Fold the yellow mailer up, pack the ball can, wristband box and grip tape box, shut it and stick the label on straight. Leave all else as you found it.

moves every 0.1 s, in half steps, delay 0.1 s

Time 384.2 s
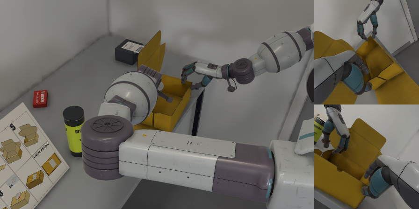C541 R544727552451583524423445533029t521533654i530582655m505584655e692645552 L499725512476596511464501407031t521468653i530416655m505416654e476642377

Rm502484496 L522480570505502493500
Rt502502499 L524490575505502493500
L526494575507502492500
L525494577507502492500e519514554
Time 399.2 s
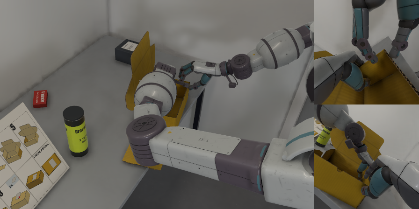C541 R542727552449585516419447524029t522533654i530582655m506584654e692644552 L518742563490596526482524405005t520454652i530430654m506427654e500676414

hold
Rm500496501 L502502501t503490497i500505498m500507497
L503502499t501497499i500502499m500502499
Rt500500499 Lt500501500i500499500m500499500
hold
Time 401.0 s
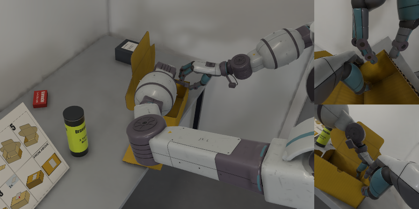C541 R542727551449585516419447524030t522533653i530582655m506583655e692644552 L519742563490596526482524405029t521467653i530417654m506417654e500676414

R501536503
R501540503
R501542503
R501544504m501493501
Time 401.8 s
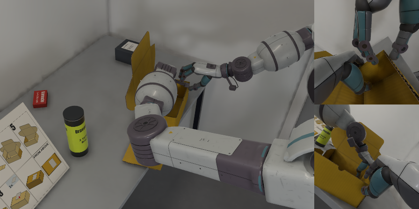C541 R542728551447583518420444523030t522533654i530582655m506586654e692646552 L519741563490596526482524405029t521467653i530417654m506417654e500676414

R499550504
Rm501489502
hold
R499552504t500503500i500496499m500497501
Rt500505499i500495499m500499500
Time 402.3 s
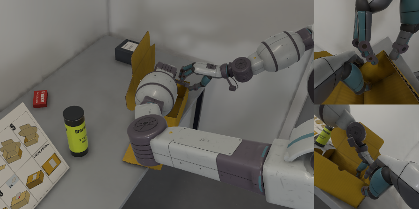C541 R542728551447583519421444523030t522533653i530582655m506586654e692646552 L519741563490596526482524405029t521467653i530417654m506417654e500676414

hold
hold
R498546506
R498546506
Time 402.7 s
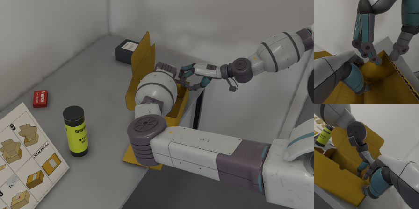C541 R543729551447583518420444523026t521537652i530577654m505590651e692647552 L519741563490596526482524405029t521467653i530417654m506417654e500676414

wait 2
R498542506
R500534506
R501528504
R500524506
R500524506
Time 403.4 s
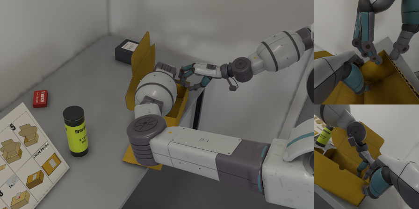C541 R543729551448583518420445523026t522537652i530577654m505590652e692645552 L519742563490596526482524405029t521467653i530417654m506417654e500676414

R501522504
R499522504
R499520504
hold
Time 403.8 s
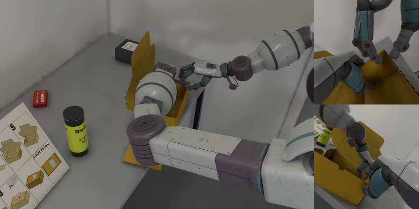C541 R543729551449584517419446524025t522537652i530577654m506589653e692645552 L519741563490596526482524405029t521467653i530417654m506417654e500676414

R499520504
R499518504
hold
R501518504
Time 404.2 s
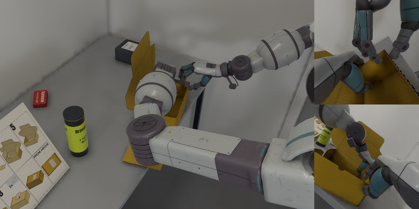C541 R543728551449585516419447524025t522537652i530577654m506588653e692644552 L519742563490596526482524405029t521467653i530417654m506417654e500676414

hold
hold
L499462502t501502500i500498500m500498500
L498420499t501506500i500494500m500495500e477454494
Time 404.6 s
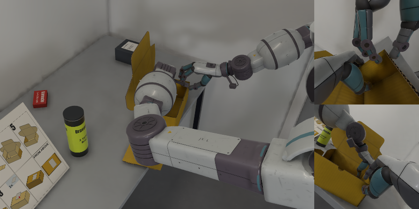C541 R543728551449585516419447524025t522537652i530577654m506588653e692644552 L519742563490596526482524405029t521467653i530417654m506417654e500676414

L492402493t500509500i500491500m500491500
L487416478501500498500t500511500i500489500m500490500
L487434453506496500500t500511500i500489500m500489500
L493454425511492504500t500512500i500489500m500489500
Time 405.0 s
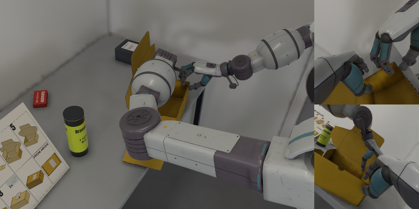C541 R543728551449585516419447524025t522537652i530577654m506588653e692644552 L517723561490596527482525405046t521475653i530408654m506408654e494667411

L501470409517486506500t500512500i500489500m500489500
L508478407523482506500t500512500i500489500m500489500
L513486407527480508500t500511500i500489500m500489500e495592390
L515488406528480510500t500511500i500489500m500489500
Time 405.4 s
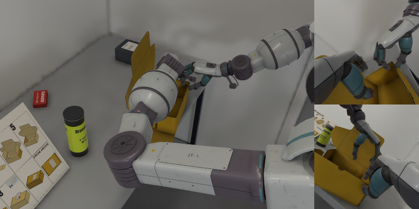C541 R543728551449585516419447524025t522537652i530577654m506588653e692644552 L517714543484591537490536407075t521489653i530394654m506394654e487675390

L518494402528480510500t500511500i500489500m500489500
L520502399526480510500t500512500i500489500m500489500
L522506399528478510500t500511499i500491500m500489500e553608396
L525510401528478510500t500510498i500491499m500489500
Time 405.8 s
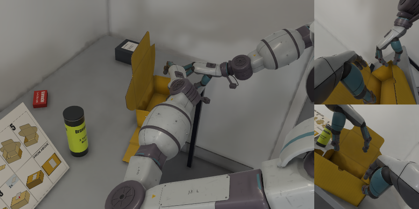C541 R543728551449585516419447524025t522537652i530577654m506588653e692644552 L521711522471581552500554416104t521504654i530380654m506380654e491697367

L527520401528478512500
L527530403528478512500
L526536405528478510500e603594393
L523538406528478510500
